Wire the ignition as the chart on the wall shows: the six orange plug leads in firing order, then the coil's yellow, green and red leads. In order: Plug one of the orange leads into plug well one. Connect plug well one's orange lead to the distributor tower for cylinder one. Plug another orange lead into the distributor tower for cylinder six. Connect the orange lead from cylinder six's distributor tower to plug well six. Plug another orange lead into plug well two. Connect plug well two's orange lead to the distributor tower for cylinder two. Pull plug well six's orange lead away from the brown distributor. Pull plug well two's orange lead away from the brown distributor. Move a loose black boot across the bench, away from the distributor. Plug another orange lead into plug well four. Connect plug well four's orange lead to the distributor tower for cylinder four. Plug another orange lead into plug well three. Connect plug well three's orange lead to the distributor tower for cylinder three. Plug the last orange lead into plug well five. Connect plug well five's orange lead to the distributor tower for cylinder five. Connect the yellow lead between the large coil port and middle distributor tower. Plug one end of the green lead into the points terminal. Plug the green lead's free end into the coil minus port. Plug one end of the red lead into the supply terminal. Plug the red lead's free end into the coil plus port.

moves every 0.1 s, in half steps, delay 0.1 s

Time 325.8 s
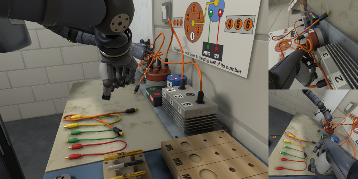C522 R477545351483598502514500599012t517528606i517566608m507543574r490540566l479539560e426479278 L517553472583546533463500593002t517466606i518442608m507455562r490457556l478458551e405519525

L500486502
L500490500
hold
hold
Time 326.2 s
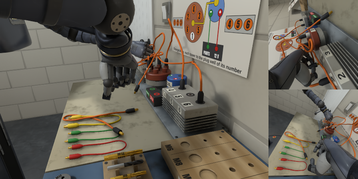C522 R477545351483598502514500599012t517528606i517566608m507543574r490540566l479539560e426479278 L517551472583546533463500593002t517466606i519442608m507455562r490457556l478458551e406517526

hold
hold
L500504498
L502506498
L502506498
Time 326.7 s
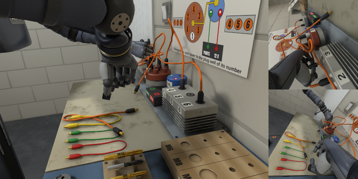C522 R477545351483598502514500599012t517528606i517566608m507543574r490540566l479539560e426479278 L517551472583546533463500593002t517466606i519442608m507455562r490457556l478458551e406518526

L500506500
L500508500
L500508500
L500508500
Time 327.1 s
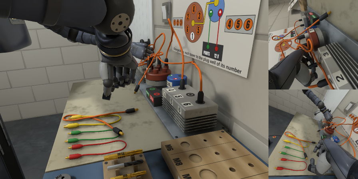C522 R477545351483598502514500599012t517528606i517566608m507543574r490540566l479539560e426479278 L517553472583546533463500593002t517466606i519442608m507455562r490457556l478458551e406519525

L498506502
L497508503
L497510503
L497512503
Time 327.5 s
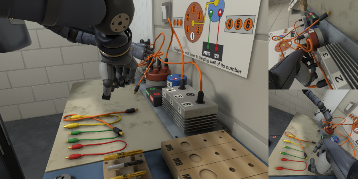C522 R477545351483598502514500599012t517528606i517566608m507543574r490540566l479539560e426479278 L517553472583545533463500593002t517466606i518442608m507455562r490457556l478458551e405519525

hold
hold
L497506503
L497498503
L499492504
